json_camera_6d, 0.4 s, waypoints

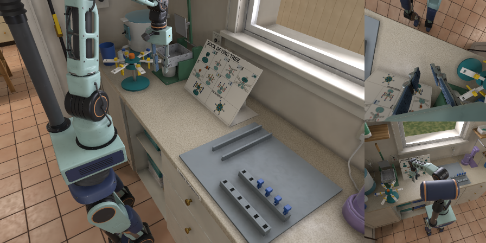R -97 -249 1167, 0 78 63, -92 -24 30, 36. Base. Camera 793, 0 -78 -63
{"arm": {"position": [-0.097, -0.249, 1.167], "rotation": [-0.384, 0.582, -0.717, -0.923, -0.241, 0.299], "gripper": 0.036}, "base": [0.000, 0.000, 0.000]}

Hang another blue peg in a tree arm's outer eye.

{"arm": {"position": [-0.018, -0.168, 1.096], "rotation": [-0.733, 0.427, -0.529, -0.680, -0.462, 0.570], "gripper": 0.036}, "base": [0.000, 0.000, 0.000]}
